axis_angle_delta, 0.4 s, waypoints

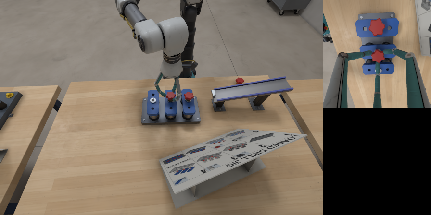R 671 -358 143, 0 0 -100, 68 -73 0, 40, tips 0 -24 198, 25 14 199, -22 15 199. Base. Camera 1067 -494 679, -53 12 -84, 26 96 -3

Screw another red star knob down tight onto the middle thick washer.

position: 0.0 -0.1 -0.1; rotation: 0.00 0.00 -1.00 62.6; gripper: 2.5; thumb: 0.0 1.7 -0.5; index: -3.0 -1.2 -1.0; middle: 2.6 -1.3 -0.9
base: 0.0 0.0 0.0
